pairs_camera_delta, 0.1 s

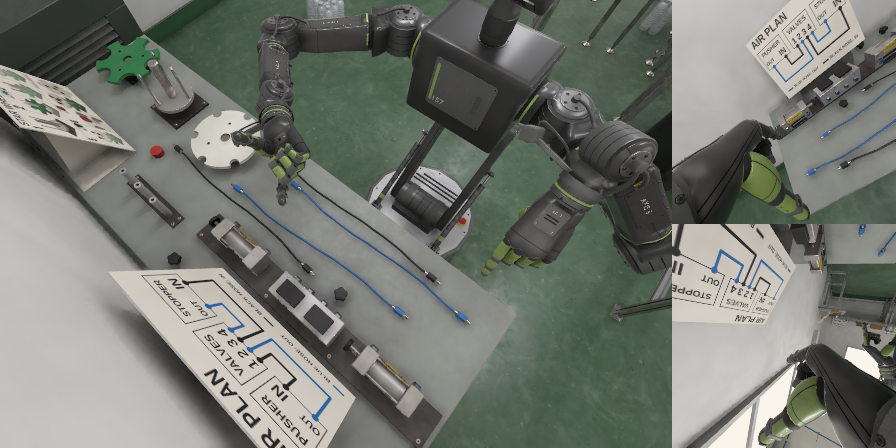R -116 -86 533, -18 36 -92, 54 82 21, 72, tips 15 -12 123, 16 105 124, 6 44 75, -10 40 66, -21 39 60. L 304 43 611, 3 39 92, 66 -70 27, 72, tips 15 12 123, 16 -105 124, 6 -43 74, -10 -40 66, -21 -39 60. Base. Camera 885, -3 -39 -92

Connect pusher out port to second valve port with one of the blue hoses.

R: position x=-78 y=+10 z=+37 rotation rx=+0.4 ry=+30.1 rz=-2.6 grip=-1 thumb thumb_x=+0 thumb_y=+0 thumb_z=+0 index index_x=+0 index_y=+0 index_z=+0 middle middle_x=+0 middle_y=+0 middle_z=+0 ring ring_x=+0 ring_y=+0 ring_z=+0 little little_x=+0 little_y=+0 little_z=+0 | L: position x=+0 y=+0 z=+0 rotation rx=+0.1 ry=+0.0 rz=+0.0 thumb thumb_x=+0 thumb_y=+0 thumb_z=+0 index index_x=+0 index_y=+0 index_z=+0 middle middle_x=+0 middle_y=+0 middle_z=+0 ring ring_x=+0 ring_y=+0 ring_z=+0 little little_x=+0 little_y=+0 little_z=+0 | base forward=+0 left=+0 turn_left=+0.0
